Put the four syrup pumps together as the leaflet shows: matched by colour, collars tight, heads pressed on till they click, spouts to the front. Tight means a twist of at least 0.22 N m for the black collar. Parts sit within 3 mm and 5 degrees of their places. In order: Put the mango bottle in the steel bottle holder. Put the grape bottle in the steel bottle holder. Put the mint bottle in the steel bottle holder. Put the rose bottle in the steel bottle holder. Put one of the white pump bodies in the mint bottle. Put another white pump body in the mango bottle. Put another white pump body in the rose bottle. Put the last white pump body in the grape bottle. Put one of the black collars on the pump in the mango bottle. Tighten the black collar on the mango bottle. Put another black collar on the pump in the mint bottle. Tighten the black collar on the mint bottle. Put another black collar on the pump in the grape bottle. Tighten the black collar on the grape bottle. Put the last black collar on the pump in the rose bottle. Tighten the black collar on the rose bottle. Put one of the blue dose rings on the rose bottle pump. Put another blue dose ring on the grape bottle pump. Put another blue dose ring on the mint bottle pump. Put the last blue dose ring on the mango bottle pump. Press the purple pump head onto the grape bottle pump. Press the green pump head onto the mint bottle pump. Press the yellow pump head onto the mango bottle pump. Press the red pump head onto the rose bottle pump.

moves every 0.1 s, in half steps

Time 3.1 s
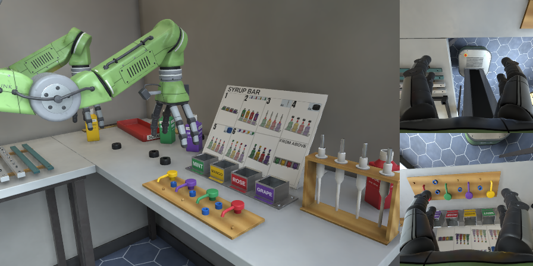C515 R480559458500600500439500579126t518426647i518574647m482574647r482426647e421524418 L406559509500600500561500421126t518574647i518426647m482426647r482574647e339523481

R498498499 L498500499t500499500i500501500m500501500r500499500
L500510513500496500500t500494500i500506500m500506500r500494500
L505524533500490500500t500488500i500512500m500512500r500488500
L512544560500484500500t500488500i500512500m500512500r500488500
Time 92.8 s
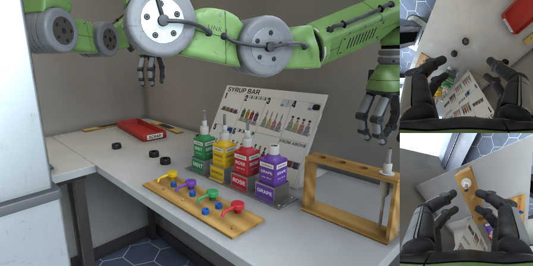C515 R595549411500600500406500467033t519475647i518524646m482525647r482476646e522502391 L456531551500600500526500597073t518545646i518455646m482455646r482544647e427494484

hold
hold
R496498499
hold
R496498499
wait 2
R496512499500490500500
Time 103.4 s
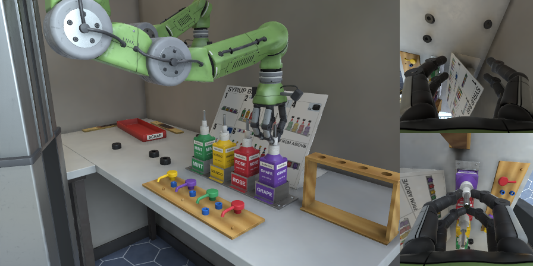C515 R545562458500600500429500429009t519488646i518513646m482505642r482495643e479508419 L503530571500600500560500580073t518545646i518455646m482455646r482544647e451493519

hold
Rt499516492i499476488m500484491r500517491
R499498498t500506498i500491497m500494498r500506498
Rt500499500i500501500m500501500r500499500
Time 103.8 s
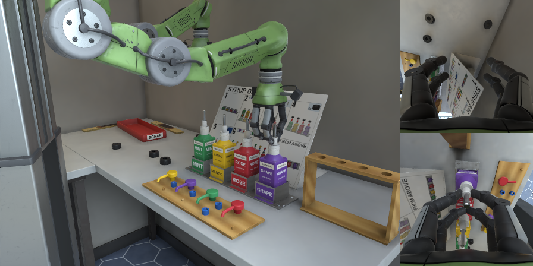C515 R545562458500600500429500429010t519488646i518514646m482505643r482494643e479508418 L503530571500600500560500580073t518545646i518455646m482455646r482544647e451493519

R499498498i500501500m500501500
Rt500498500i500501500m500502500r500499500
Rt500498500i500502500m500502500r500498500
Rt500494500i500505500m500507501r500493501
Rt500491500i500509500m500512502r500488502
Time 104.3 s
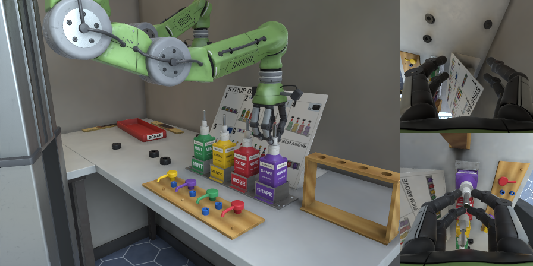C515 R545562458500600500429500429018t519484646i518517646m482509643r482491644e479508418 L503530571500600500560500580073t518545646i518455646m482455646r482544647e451493519

Ri500507500m500513502r500487502
Rm500510502r500490502
R499494498t499499500m500506501 L498500499500498500500t500497500i500503500m500503500r500497500
R499474498m500504501r500497501 L497516510500488500500t500491500i500509500m500509500r500492500
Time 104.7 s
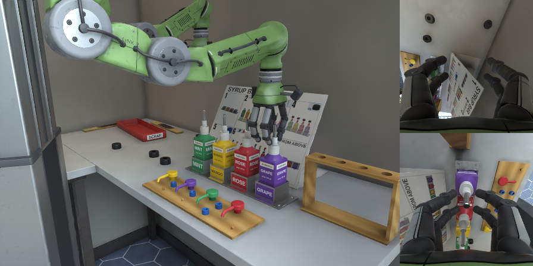C515 R545562458500600500429500429032t519476646i518524646m482521645r482479646e479508418 L503530571500600500560500580073t518545646i518455646m482455646r482544647e452493519

R499452498r500498501 L496534522500474500500t500488500i500512500m500512500r500488500
R499436498 L493558538500458500500t500497500i500504500m500504500r500496500e505532520
R498432493 L494574550502446501500t500488498i500518497m500518497r500481497
R502440471500506500500 L494584557502440499500t500497500i500503500m500503500r500497500
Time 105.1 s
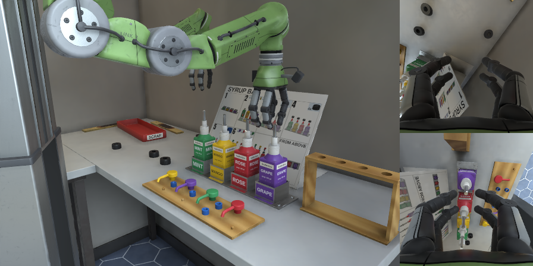C515 R545551458500600500429500429032t518476646i518524646m482523646r482477647e479502419 L502540577499600499539501592055t518536646i518464646m482464646r482536647e453500524

R506452445500514500500 L494586557502438499500t500492499i500511498m500511498r500489498
R510454417499520502500 L492586556502438499500t500501501i500496501m500496501r500504501
R511452397499526502500 L492586556502436499500i500497501m500497501
R513454393499528502500 L494586557502436499500
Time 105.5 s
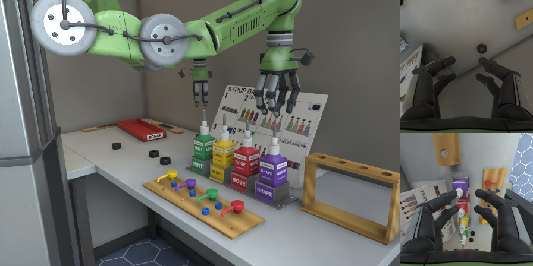C515 R547538442501600501420501440032t518476646i518524646m482524646r482476647e478497412 L501562592499600498487501599043t518530646i518470646m482470646r482529646e456510531

R513456400498526501500 L494586555504436499500
R509466421498520501500 L493588552504438499500t500501500
R506476443498514501500 L494584550503440497500
R503488470 L496568536503452497500
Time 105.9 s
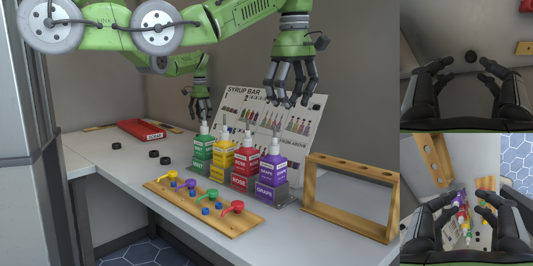C515 R549531426500600500412500452032t518476646i518524646m482524646r482476647e478492407 L500579602499600498449501586046t518531647i518469647m482469647r482531646e458512540

R499494489500502500500e504504499 L496552520504466499500e504500509
L498534506504480499500e504496507
L499520498e503496503
L499508498e501498502
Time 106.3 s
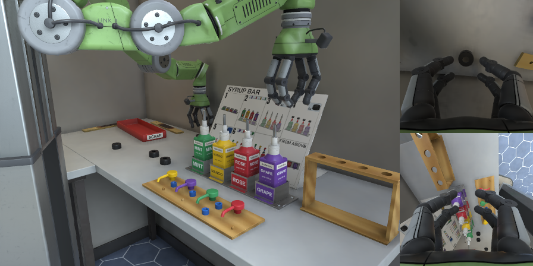C515 R549530424500600500411500454032t518476646i518524646m482524646r482476647e478492407 L500589607500600499431500572047t518532647i518469647m482469647r482531646e459511543

L499506498e502502501
Le501500502
hold
R499500498
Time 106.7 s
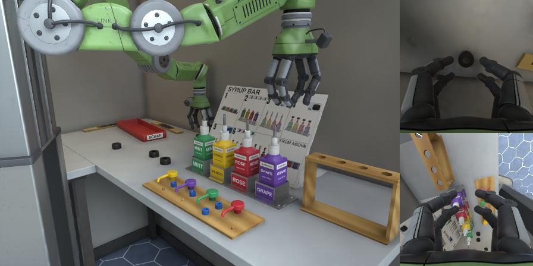C515 R549530424500600500411500454032t518476646i518524646m482524646r482476647e478493407 L500591607500600500431500572047t518532647i518469647m482469647r482531646e459511543

hold
hold
hold
L499496496
hold
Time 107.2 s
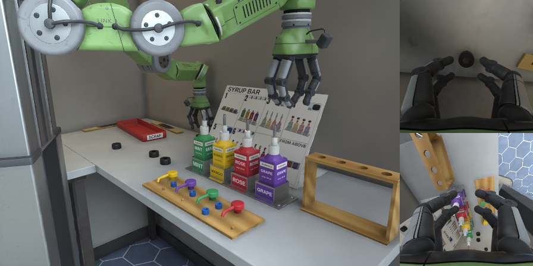C515 R549530424500600500411500454032t518476646i518524646m482524646r482476647e478493407 L500591607500600500431500572047t518532647i518469647m482469647r482531646e459511543

hold
hold
L495516496500512500500
L495534494500522500500
L496544493498516499500
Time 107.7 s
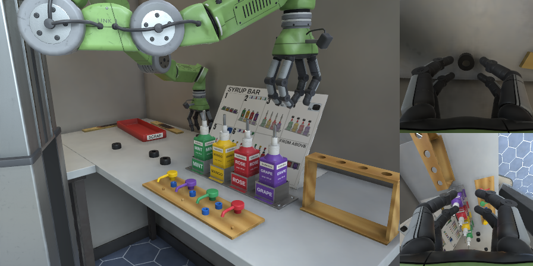C515 R549530424500600500411500454032t518476646i518524646m482524646r482476647e478493407 L500595606500600500437500578047t518532647i518469647m482469647r482531646e460511543

L499540496
L499524498
L499506498502500499500
hold
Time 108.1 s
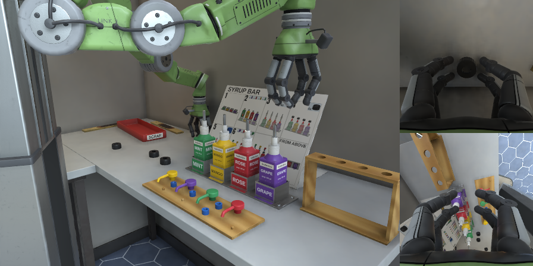C515 R549530424500600500411500454032t518476646i518524646m482524646r482476647e478493407 L500601606500600499439501579047t518532647i518469647m482469647r482531646e461511545

hold
Lt500497500i500503500m500503500r500498500
L498500499t500492500i500508500m500508500r500492500
Lt500488500i500512500m500512500r500488500
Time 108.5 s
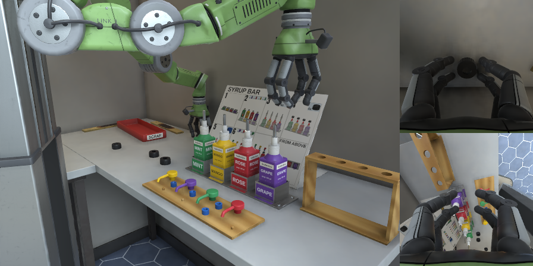C515 R549530423500600500411500454032t518476646i518524646m482524646r482476647e478493407 L500601606500600500439500579044t518530647i518470647m482470647r482531646e460511545

L499500498t500488500i500512500m500512500r500488500
L499500498t500497499i500505499m500505499r500495499
L499496498t500488496i500518494m500518494r500482494
L497472495t500478490i500531485m500531485r500470485
